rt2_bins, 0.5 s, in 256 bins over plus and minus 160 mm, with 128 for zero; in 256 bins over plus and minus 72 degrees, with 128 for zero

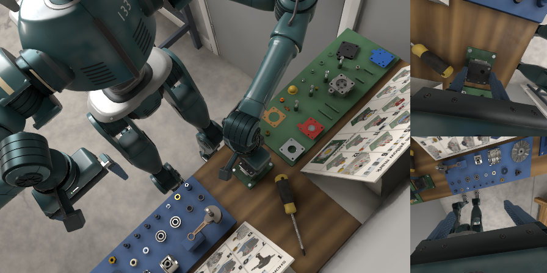R 348 -229 298, 0 0 -100, 0 -100 0, 110. L 440 67 58, 0 0 -100, -100 0 0, 49. Base. Camera 692 -94 888, -42 14 -89, 66 72 -20

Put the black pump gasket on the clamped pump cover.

0 128 128 128 128 128 128 0 128 128 122 128 128 128 165 128 128 128
